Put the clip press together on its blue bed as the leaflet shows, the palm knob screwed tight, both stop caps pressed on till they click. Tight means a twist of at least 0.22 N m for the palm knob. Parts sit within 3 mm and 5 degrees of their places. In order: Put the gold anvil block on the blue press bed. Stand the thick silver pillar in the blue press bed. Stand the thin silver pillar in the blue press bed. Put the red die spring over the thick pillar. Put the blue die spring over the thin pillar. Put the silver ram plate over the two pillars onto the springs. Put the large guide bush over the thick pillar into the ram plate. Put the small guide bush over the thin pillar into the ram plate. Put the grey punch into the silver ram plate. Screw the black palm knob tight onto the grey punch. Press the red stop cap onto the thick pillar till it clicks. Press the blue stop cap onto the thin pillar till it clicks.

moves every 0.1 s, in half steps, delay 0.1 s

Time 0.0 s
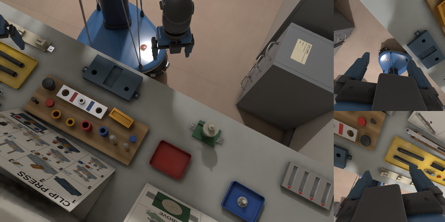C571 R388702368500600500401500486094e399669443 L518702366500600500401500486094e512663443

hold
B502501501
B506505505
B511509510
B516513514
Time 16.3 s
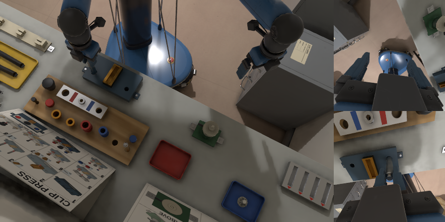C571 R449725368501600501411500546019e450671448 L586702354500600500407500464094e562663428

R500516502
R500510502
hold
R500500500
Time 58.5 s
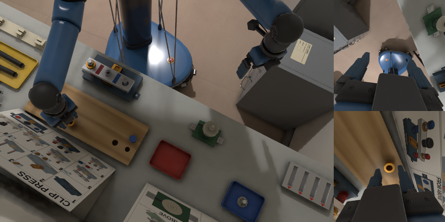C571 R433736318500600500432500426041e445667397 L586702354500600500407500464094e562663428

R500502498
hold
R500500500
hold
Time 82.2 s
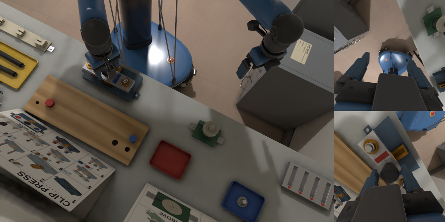C571 R465724360500600500575500566055e447672438 L586702354500600500407500464094e562663428

R500498500500394500500
R500500500500394500500
R500500500500392500500
R500500500500392500500
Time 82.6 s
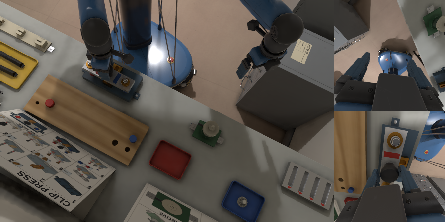C571 R465724360500600500503500600051e447672438 L586702354500600500407500464094e562663428

R500500500500394500500
R500500500500394500500
R500498500500394500500
R500498500500394500500
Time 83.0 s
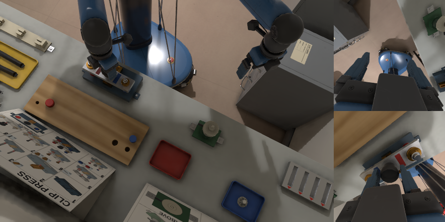C571 R465724360500600500429500570051e447672438 L586702354500600500407500464094e562663428

R500500500500392500500
R498500500500392500500
R498500500500394500500
R500498502500394502500
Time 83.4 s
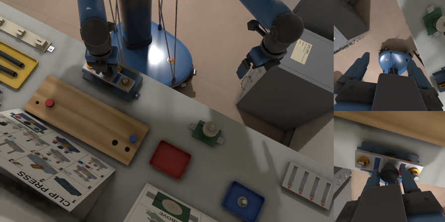C571 R465724360501600500401500485051e447672438 L586702354500600500407500464094e562663428

R500498502500394502500
R500500500500394500500
R500500500500392500500
R500500500500392500500
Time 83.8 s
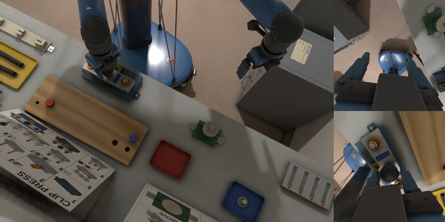C571 R465724360500600500436500424051e447672438 L586702354500600500407500464094e562663428

R500500500500394500500
R500498500500394500500
R500498500500394500500
R500500500500394500500
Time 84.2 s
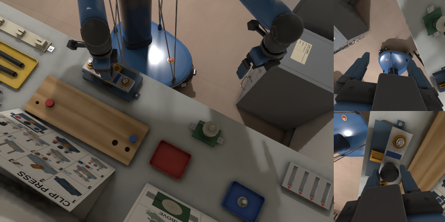C571 R465723360500600500522500403051e447672438 L586702354500600500407500464094e562663428

R500500500500394500500
R500500500500394500500
R500498500500392500500
R500498500500392500500
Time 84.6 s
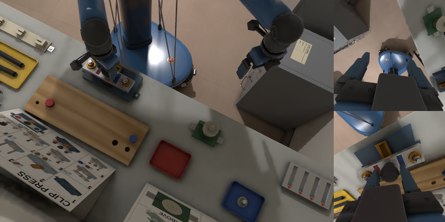C571 R465723360500600500581500441051e447672438 L586702354500600500407500464094e562663428

R500500500500402500500
R500500500500440500500
hold
hold
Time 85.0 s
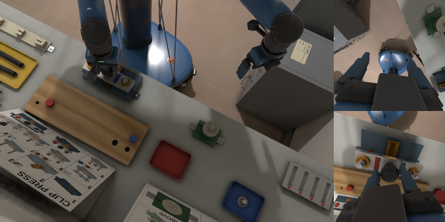C571 R465723360500600500600500495051e447672438 L586702354500600500407500464094e562663428

R500500502500500500481
hold
hold
hold
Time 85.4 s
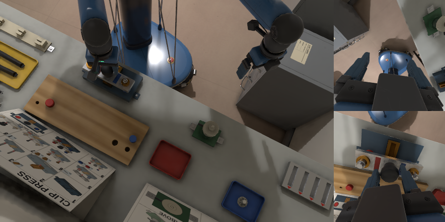C571 R465723360500600500600500496046e447672438 L586702354500600500407500464094e562663428

hold
hold
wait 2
R500500500500546500500
R500500500500592500500
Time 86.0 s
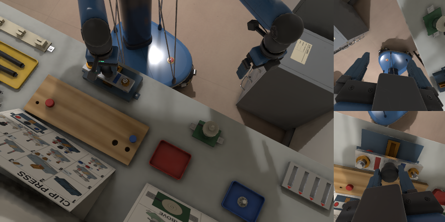C571 R465723360500600500600500491043e447672438 L586702354500600500407500464094e562663428

R500500500500604500500
R500500500500606500500
R500500500500608500500
R498500500500606500500
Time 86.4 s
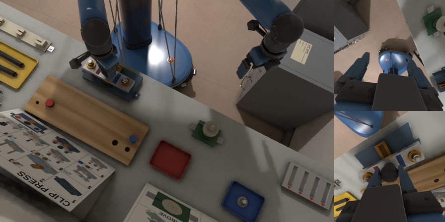C571 R465723360500600500562500422043e447672438 L586702354500600500407500464094e562663428

R498500500500606500500
R500500500500608500500
R500500500500608500500
R500500500500606500500
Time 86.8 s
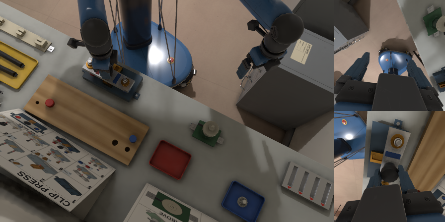C571 R465724360500600500474500403043e447672438 L586702354500600500407500464094e562663428

R500500500500606502500
R500500500500606502500
R500500500500608500500
R500500500500608500500
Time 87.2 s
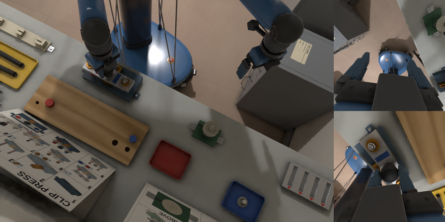C571 R465724360500600500412500453043e447672438 L586702354500600500407500464094e562663428

R500500500500606500500
R500500500500606500500
R500500500500606500500
R500500500500606500500
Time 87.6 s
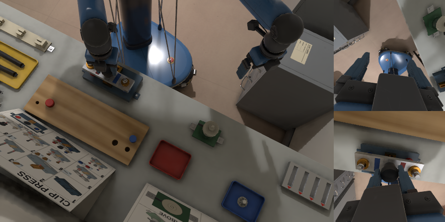C571 R465724360500600500405500532043e447672438 L586702354500600500407500464094e562663428

R500500500500608500500
R500500500500608500500
R500500500500606500500
R500500500500606500500
